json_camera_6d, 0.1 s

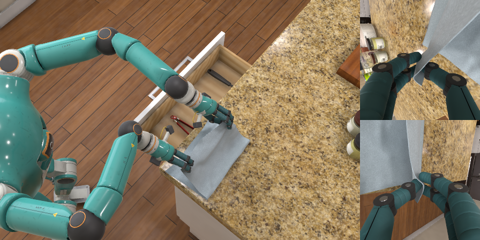R 21 146 1335, 70 47 54, 61 0 -79, 0, tips 0 -5 146, 12 6 147, -12 6 148. L 159 11 1408, 73 48 49, -61 13 78, 0, tips 0 5 147, 12 -6 148, -12 -4 148. Camera 1591, -1 -43 -90
{"right": {"position": [0.021, 0.146, 1.335], "rotation": [0.373, -0.884, 0.282, 0.610, 0.005, -0.793], "gripper": 0.000, "thumb": [0.000, -0.005, 0.146], "index": [0.012, 0.006, 0.147], "middle": [-0.012, 0.006, 0.148]}, "left": {"position": [0.159, 0.011, 1.408], "rotation": [-0.310, 0.868, -0.388, -0.614, 0.130, 0.779], "gripper": 0.000, "thumb": [0.000, 0.005, 0.147], "index": [0.012, -0.006, 0.148], "middle": [-0.012, -0.004, 0.148]}}

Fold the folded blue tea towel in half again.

{"right": {"position": [0.004, 0.148, 1.361], "rotation": [0.373, -0.883, 0.284, 0.610, 0.003, -0.793], "gripper": 0.000, "thumb": [0.000, 0.009, 0.140], "index": [0.012, -0.004, 0.142], "middle": [-0.012, -0.006, 0.143]}, "left": {"position": [0.142, 0.010, 1.429], "rotation": [-0.311, 0.867, -0.389, -0.614, 0.129, 0.778], "gripper": 0.000, "thumb": [0.000, -0.021, 0.131], "index": [0.012, 0.014, 0.137], "middle": [-0.012, 0.017, 0.137]}}
